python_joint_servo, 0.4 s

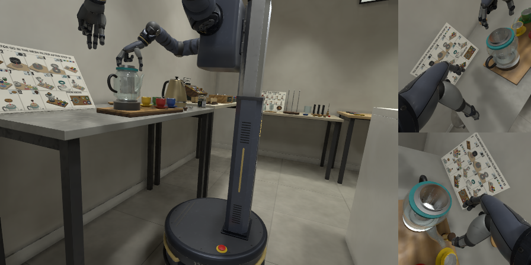R joints 84 15 -83 109 54 -77 57, 475 88 1020, 2 -2 -100, 80 60 1, 80, tips 15 -1 124, 24 94 126, 7 94 126, -10 40 66, -21 39 59. L joints 62 103 -55 124 104 -56 -8, 400 380 1071, 0 0 -100, -87 50 0, 96, tips 15 12 123, 24 -106 124, 7 -106 126, -10 -40 66, -21 -39 60. Torso joints 711. Base. Camera -228 1029 931, 32 -93 -19, -94 -34 7
right.servo_j([1.460, 0.262, -1.449, 1.897, 0.939, -1.349, 1.003])
right.gripper.move(0.080)
right.move_thumb(0.015, -0.001, 0.124)
right.move_index(0.024, 0.094, 0.126)
right.move_middle(0.007, 0.094, 0.126)
right.move_ring(-0.010, 0.040, 0.066)
right.move_little(-0.021, 0.039, 0.059)
left.servo_j([1.083, 1.794, -0.967, 2.166, 1.817, -0.975, -0.142])
left.gripper.move(0.096)
left.move_thumb(0.015, 0.012, 0.123)
left.move_index(0.024, -0.106, 0.124)
left.move_middle(0.007, -0.106, 0.126)
left.move_ring(-0.010, -0.040, 0.066)
left.move_little(-0.021, -0.039, 0.060)
torso.move(0.711)
base.move(0.000, 0.000, 0.000)

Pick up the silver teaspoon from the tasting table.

right.servo_j([1.386, 0.504, -1.480, 2.081, 0.837, -1.396, 1.086])
right.move_index(0.024, 0.095, 0.126)
right.move_little(-0.022, 0.039, 0.059)
left.servo_j([1.084, 1.794, -0.966, 2.167, 1.816, -0.976, -0.140])
left.move_thumb(0.014, 0.012, 0.123)
